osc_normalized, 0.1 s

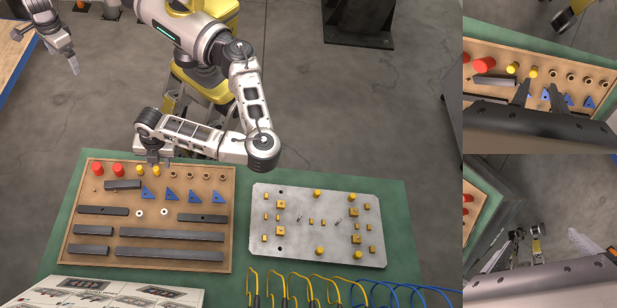R 343 -213 226, 0 0 -100, 0 -100 0, 110. L 352 195 96, 0 0 -100, -62 79 0, 38. Base. Camera 639 666 1032, -42 -31 -85, -66 75 6

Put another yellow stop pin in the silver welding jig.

[0.000, 0.000, 0.000, 0.000, 0.000, 0.000, -1.00, 0.010, -0.032, -0.002, 0.005, 0.003, -0.018, 0.32, 0.000, 0.000, 0.000]
